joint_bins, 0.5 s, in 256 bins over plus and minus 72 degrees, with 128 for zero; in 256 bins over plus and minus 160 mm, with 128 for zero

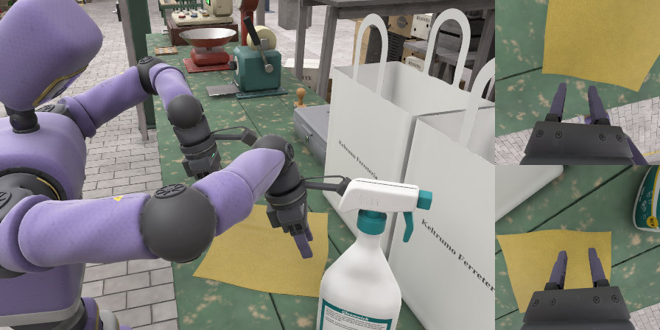R joints 114 32 -105 87 -97 80 -102, 482 -135 58, 31 -14 -94, -39 -92 1, 33. L joints 116 34 -97 119 -91 78 -116, 360 36 76, 27 -11 -96, -38 -92 0, 33. Torso joints 263. Camera 266 -626 509, 20 85 -49, 97 -24 -2

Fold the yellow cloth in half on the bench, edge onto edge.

121 104 126 101 121 125 137 112 118 112 123 121 111 119 132 114 128
